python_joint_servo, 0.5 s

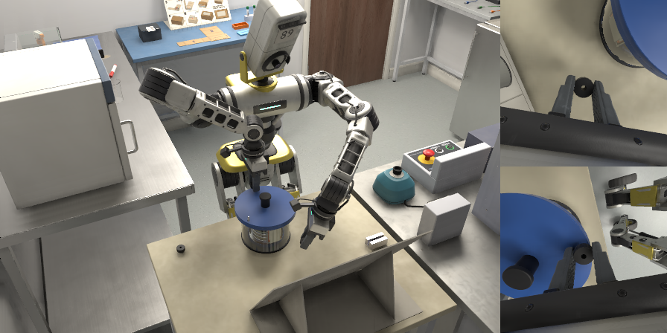R joints 143 32 -132 133 -59 58 166, 298 -129 148, 0 0 -100, -100 1 0, 24. L joints 99 0 -116 52 133 -70 104, 517 -54 79, -15 -30 -94, -89 46 0, 25. Torso joints 407. Base. Camera 1375 -502 1061, -76 26 -59, 34 94 -3
right.servo_j([2.488, 0.556, -2.303, 2.317, -1.036, 1.016, 2.893])
right.gripper.move(0.024)
left.servo_j([1.725, -0.003, -2.021, 0.910, 2.326, -1.217, 1.815])
left.gripper.move(0.025)
torso.move(0.407)
base.move(0.000, 0.000, 0.000)

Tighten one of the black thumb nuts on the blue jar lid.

right.servo_j([2.486, 0.557, -2.303, 2.312, -1.038, 1.019, 2.881])
right.gripper.move(0.037)
left.gripper.move(0.020)
base.move(0.000, 0.000, 0.001)
